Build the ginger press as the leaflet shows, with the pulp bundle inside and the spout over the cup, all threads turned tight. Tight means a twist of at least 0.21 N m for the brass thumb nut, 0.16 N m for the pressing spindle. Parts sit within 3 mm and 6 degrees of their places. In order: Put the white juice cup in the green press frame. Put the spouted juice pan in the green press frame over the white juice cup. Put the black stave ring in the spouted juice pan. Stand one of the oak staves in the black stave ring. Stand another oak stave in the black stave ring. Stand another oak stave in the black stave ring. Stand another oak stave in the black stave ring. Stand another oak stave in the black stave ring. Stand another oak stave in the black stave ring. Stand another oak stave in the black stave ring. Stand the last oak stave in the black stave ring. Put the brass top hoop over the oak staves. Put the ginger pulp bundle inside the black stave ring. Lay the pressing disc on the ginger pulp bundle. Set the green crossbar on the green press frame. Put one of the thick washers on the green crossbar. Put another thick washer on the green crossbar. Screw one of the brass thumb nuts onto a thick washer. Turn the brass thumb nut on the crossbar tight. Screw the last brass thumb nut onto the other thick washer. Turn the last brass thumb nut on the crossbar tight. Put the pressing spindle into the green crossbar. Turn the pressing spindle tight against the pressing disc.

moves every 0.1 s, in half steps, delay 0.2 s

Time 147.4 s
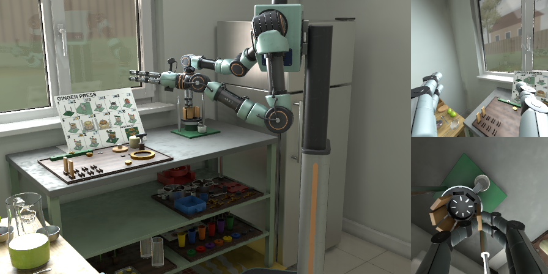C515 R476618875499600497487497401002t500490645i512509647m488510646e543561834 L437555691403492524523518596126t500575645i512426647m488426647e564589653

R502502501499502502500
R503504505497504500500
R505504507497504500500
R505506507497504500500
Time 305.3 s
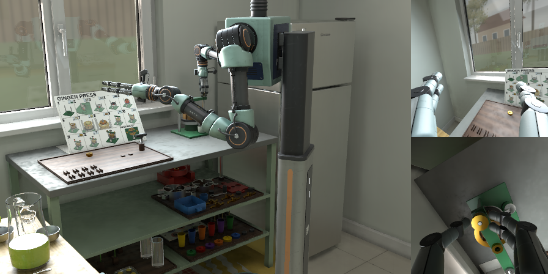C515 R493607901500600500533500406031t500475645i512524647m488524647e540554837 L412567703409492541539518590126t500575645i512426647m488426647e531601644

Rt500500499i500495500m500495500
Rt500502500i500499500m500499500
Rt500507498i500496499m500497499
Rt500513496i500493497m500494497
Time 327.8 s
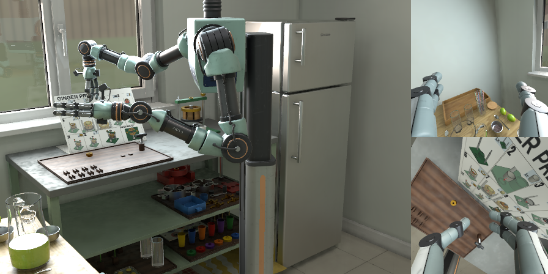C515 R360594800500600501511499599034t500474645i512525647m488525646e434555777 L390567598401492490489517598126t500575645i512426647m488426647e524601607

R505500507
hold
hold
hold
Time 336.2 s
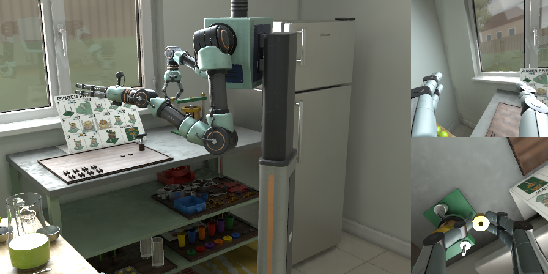C515 R455606858496600501401496488020t500482644i512518646m488519646e517569811 L392566685409491540538518591126t500575645i512426647m488426647e511601627

hold
hold
hold
hold
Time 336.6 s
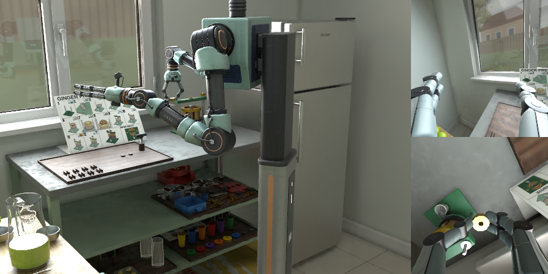C515 R454606858497600501401497489020t500482644i512518646m488519646e518569811 L391567685409492540538518591126t500575645i512426647m488426647e510601627

hold
hold
hold
hold
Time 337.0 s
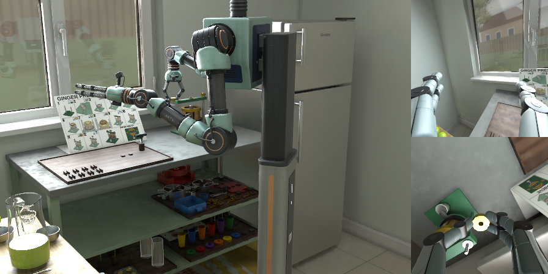C515 R455606858496600501401497489020t500482644i512518646m488519646e518569811 L391567685409491540538518591126t500575645i512426647m488426647e510601627

R507484511502476501500t500521492
R512470526503450500500
R515458541504428501500
R518458547504418498500
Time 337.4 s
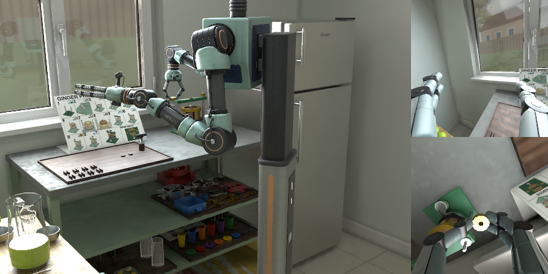C515 R455604860496600501402496478020t500482644i512518646m488519646e518568811 L391567685409492540538518591126t500575645i512426647m488426647e510601627

R518468550503414497500
R518480547502414494500
R516492540502426494500
R512502529501444496500
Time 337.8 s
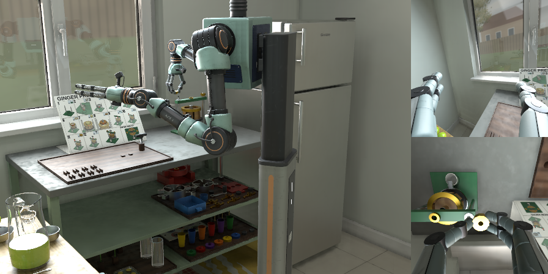C515 R458598868496600501425498434020t500482645i512518646m488519646e516561816 L391567685409491540538518591126t500575645i512426647m488426647e510601627

R509510518500462497500
R506512508500476497500
R503508500
hold
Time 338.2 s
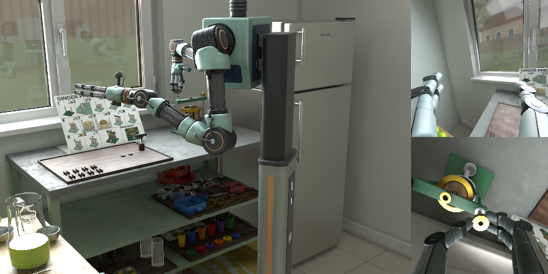C515 R461598875500600500458500409020t500482645i512518646m488519646e514555817 L391567685409492540538518591126t500575645i512426647m488426647e510601627

R503498497502500501500
hold
hold
hold
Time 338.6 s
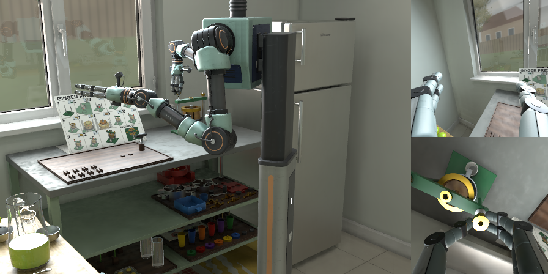C515 R461600876500600500463500407020t500482645i512518646m488519646e513555817 L391567685409492540538518591126t500575645i512426647m488426647e510601627

R503502497
R503506497
R503510497
R503510497
R501510496
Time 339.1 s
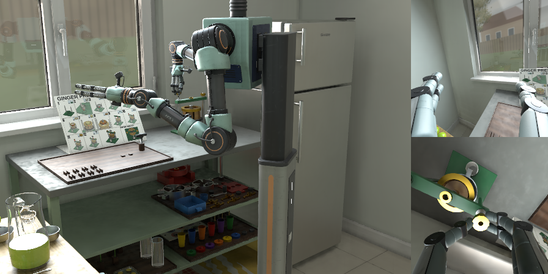C515 R461601876500600500462500407020t500482645i512518646m488519646e514556817 L391567685409492540538518591126t500575645i512426647m488426647e510601627

R501508496
R501508498
R501508498t500522490
R503506497
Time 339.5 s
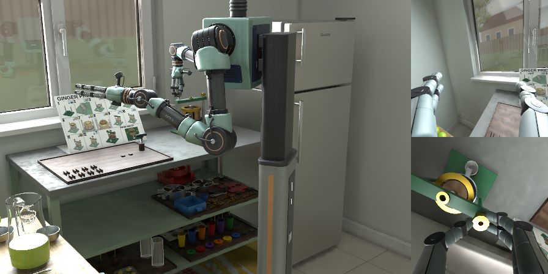C515 R461603876500600500462500407020t500482645i512518646m488519646e514556817 L391567685409491540538518591126t500575645i512426647m488426647e510601627

R503504497
R501502498
hold
hold
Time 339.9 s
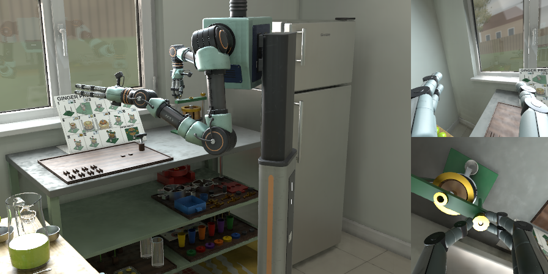C515 R461606876500600500462500407020t500482645i512518646m488519646e514557817 L391567685409491540538518591126t500575645i512426647m488426647e510601627

hold
R503498497500548500500t500520491i500483494m500483494
R503496497500594500500t500517493i500486495m500486495
R504496495500618500500t500515493i500487495m500487495
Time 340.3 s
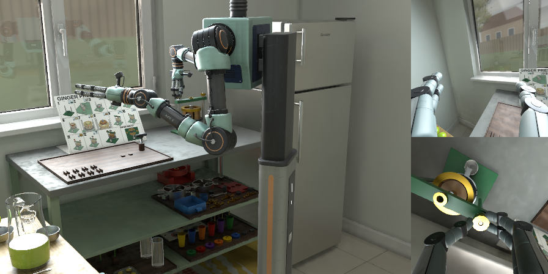C515 R461606876500600500462500407020t500482645i512518646m488519646e514557817 L391567685409491540538518591126t500575645i512426647m488426647e510601627

R501496496500620500500t500514494i500488496m500488496
R501496496500622500500t500514495
R501496496500618500500t500513495i500489496m500489496
R501496496502622501500
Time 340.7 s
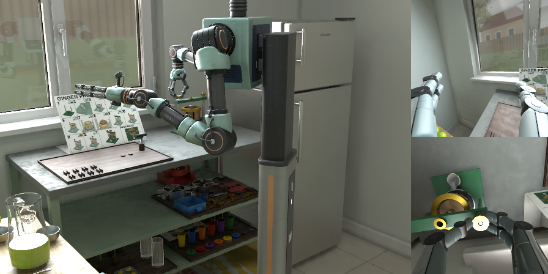C515 R461606875500600500410500457020t500481645i512518646m488519646e514557816 L391567685409492540538518591126t500575645i512426647m488426647e510601627

R501498496500624500500m500490497
R501498496500622500500i500490497
R501496496500620500500
R501496496500620500500t500513495
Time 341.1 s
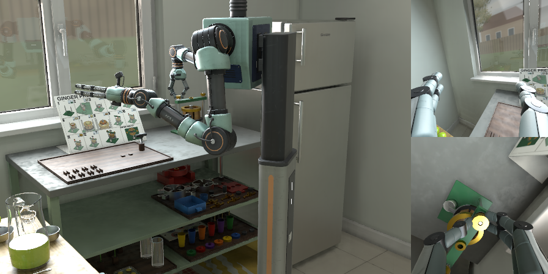C515 R461606875500600500408500539021t500481645i512518646m488519646e514558816 L391567685409491540538518591126t500575645i512426647m488426647e510601627

R500498497500618500500
R500498497500620500500
R500496497500622500500
R500498497500620500500
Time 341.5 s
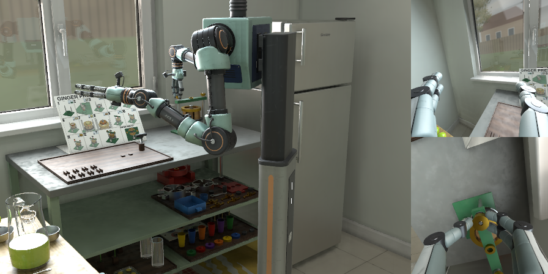C515 R461606875500600500468500595021t500481645i512518646m488519646e514557816 L391567685409492540538518591126t500575645i512426647m488426647e510601627

R501498498500618500500
R501496498500622500500
R501496498500620500500
R501498498500622500500
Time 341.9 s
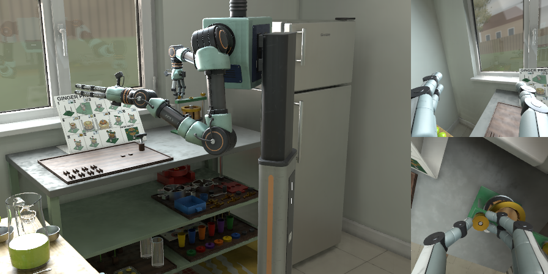C515 R460606875500600500551500586021t500481645i512518646m488519646e513557816 L391567685409492540538518591126t500575645i512426647m488426647e510601627

R501498498500622500500
R501496498500622500500
R503496500500618500500
R503498500500616500500t500510496i500492497m500492497
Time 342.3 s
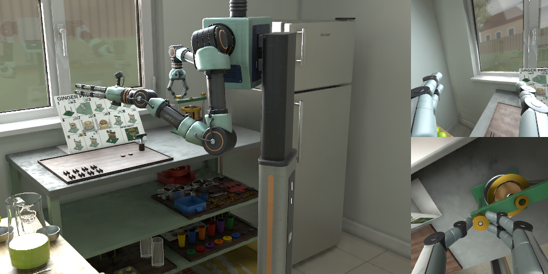C515 R460606875500600499598500518021t500481645i512518646m488519646e513556816 L391567685409491540538518591126t500575645i512426647m488426647e510601627

R501498498500580500500t500504499i500497499m500497499
R503498497500534500500t500499500i500501500m500501500
Rt500498500i500502500m500502500
Rt500497500i500503500m500503500
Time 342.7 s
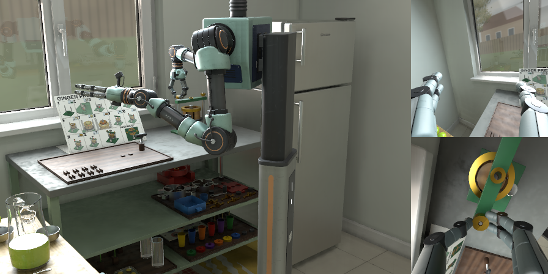C515 R460606876500600499585500448021t500481645i512519646m488519646e513556816 L391567685409491540538518591126t500575645i512426647m488426647e510601627

Rt500497500i500503500m500503500
hold
Rt500498500i500502500
Rt500498500i500502500m500501500
hold
R501496498
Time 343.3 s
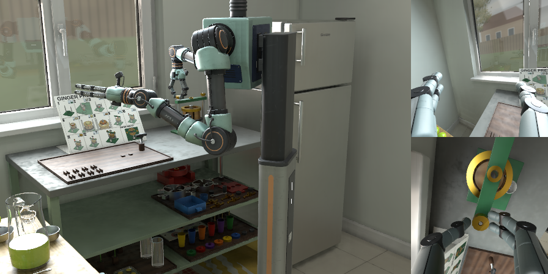C515 R460606876500600499583500445031t500476645i512523646m488524646e513556816 L391567685409491540538518591126t500575645i512426647m488426647e510601627

Rt500499500
hold
hold
Rm500501500
hold
R502496494
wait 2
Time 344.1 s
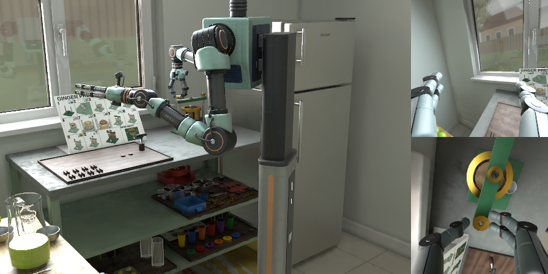C515 R460606876500600499583500445033t500474645i512524646m488525646e513556817 L391567685409492540538518591126t500575645i512426647m488426647e510601627

hold
R503498497500452500500
R501498496500404500500
R500498494502382501500
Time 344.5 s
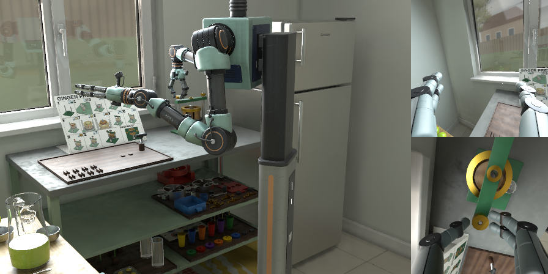C515 R460606876500600499583500445033t500474645i512524646m488525646e513556816 L391567685409492540538518591126t500575645i512426647m488426647e510601627

R500498494502380501500
R502498494500378500500
R502496494500380500500
R504496495500380500500
